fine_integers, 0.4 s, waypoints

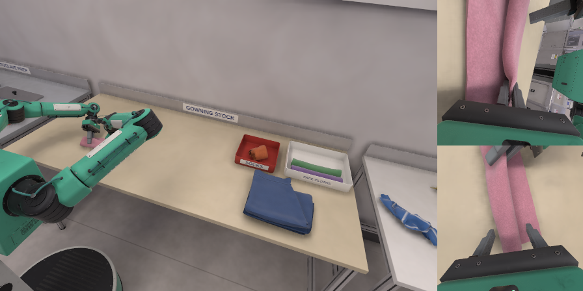R 622 -49 46, 20 29 -94, 97 9 23, 70. L 604 111 26, -73 -34 -59, -61 -5 79, 8. Base. Camera -225 -852 901, 76 18 -62, 28 -96 7
62248,-4910,4642,-20140,-22856,-5467,6957,60417,11108,2613,17559,-14022,-5108,790,0,0,0

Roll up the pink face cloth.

62350,-4959,2409,-20141,-22841,-5606,5457,60414,11117,2676,17541,-14002,-5132,666,3,-1,3
